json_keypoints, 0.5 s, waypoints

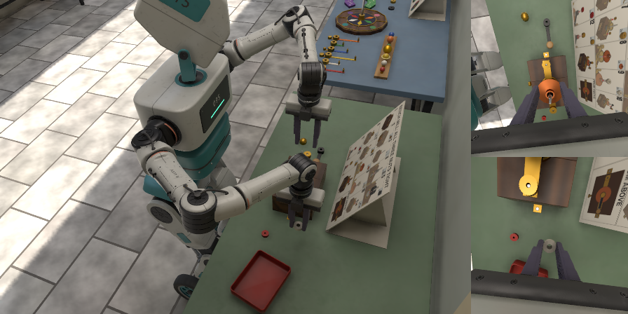R 478 -176 87, 0 0 -100, 100 2 0, 28. L 433 48 227, 0 0 -100, 100 2 0, 47. Base. Camera 650 -856 1093, -33 62 -71, 92 39 -8
{"right": {"points": [478.8, -175.9, 207.3, 454.3, -176.4, 87.4, 502.2, -175.6, 87.2]}, "left": {"points": [432.9, 48.1, 347.5, 466.5, 49.0, 227.5, 399.4, 47.8, 227.5]}, "base": [0.0, 0.0, 0.000]}

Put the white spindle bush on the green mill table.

{"right": {"points": [482.4, -191.0, 169.8, 463.9, -191.6, 49.8, 501.0, -191.1, 49.8]}, "left": {"points": [430.1, 11.1, 364.2, 463.7, 11.7, 244.3, 396.6, 10.4, 244.2]}}
